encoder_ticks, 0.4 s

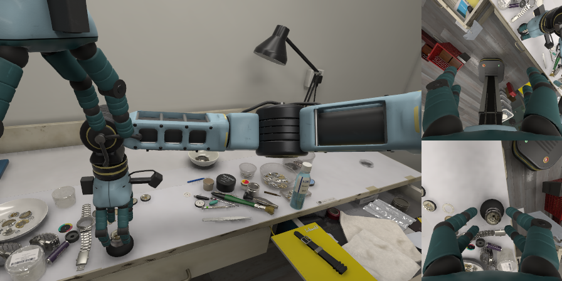R joints 63 22 -61 61 -120 93 89, 587 -177 55, 0 0 -100, -54 84 0, 46, tips 18 -31 131, 19 31 131, -19 31 131, -19 -32 131. L joints 106 8 -78 71 -79 109 -23, 475 -5 347, 0 0 -100, 0 -100 0, 112, tips 19 66 131, 19 -66 131, -19 -66 131, -19 66 131. Torso joints 754. Camera 293 120 451, 30 -85 -43, -93 -37 7
2770,2298,1354,2738,680,3102,3061,46,18,-31,131,19,31,131,-19,31,131,-19,-32,131,3259,2139,1164,2857,1152,3285,1783,112,19,66,131,19,-66,131,-19,-66,131,-19,66,131,754

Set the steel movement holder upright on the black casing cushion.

2843,2314,1381,2789,718,3207,3086,46,18,-32,131,19,32,131,-19,32,131,-19,-32,131,3259,2139,1164,2857,1152,3285,1783,112,19,66,131,19,-66,131,-19,-66,131,-19,66,131,754
